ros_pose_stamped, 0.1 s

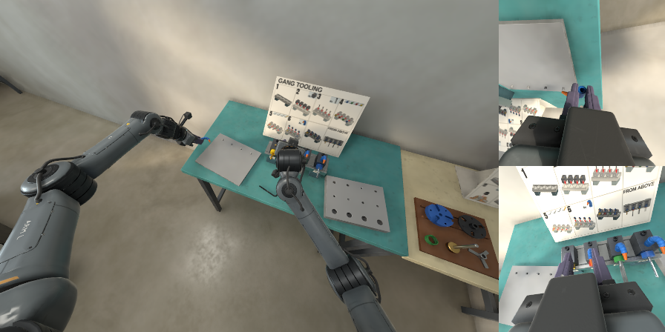R 673 -33 1050, 79 -2 -61, -10 -99 -10, 37. L 683 404 930, 49 -23 -84, 47 88 3, 16. Base. Head 15 60. Camera 225 17 1591, 49 13 -86, 26 -97 0
right_pose: {position: {x: 0.6728, y: -0.0331, z: 1.0495}, orientation: {x: -0.895, y: 0.065, z: -0.441, w: 0.022}}
right_gripper: {position: 0.0370}
left_pose: {position: {x: 0.6833, y: 0.4041, z: 0.9298}, orientation: {x: 0.237, y: 0.930, z: -0.055, w: 0.276}}
left_gripper: {position: 0.0156}
base: {forward: 0.0000, left: 0.0000, turn_left: 0.000}
head: {pan: 0.260, tilt: 1.039}

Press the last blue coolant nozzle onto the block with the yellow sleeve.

right_pose: {position: {x: 0.6409, y: -0.0036, z: 1.0592}, orientation: {x: -0.861, y: 0.081, z: -0.489, w: 0.111}}
right_gripper: {position: 0.0420}
left_pose: {position: {x: 0.6595, y: 0.3712, z: 0.9604}, orientation: {x: 0.341, y: 0.888, z: -0.085, w: 0.295}}
left_gripper: {position: 0.0000}
base: {forward: -0.0001, left: -0.0001, turn_left: -0.001}
